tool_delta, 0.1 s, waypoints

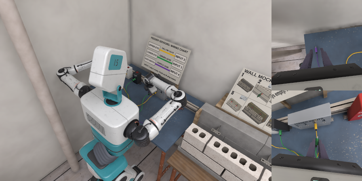R 125 1022 1139, 9 91 40, 51 30 -81, 13. L -321 1013 1298, -21 96 21, 69 0 73, 34. Base. Camera 1130, 0 66 75, 100 0 0

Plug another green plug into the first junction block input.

R495454522504499496487 L500501500 B500500500
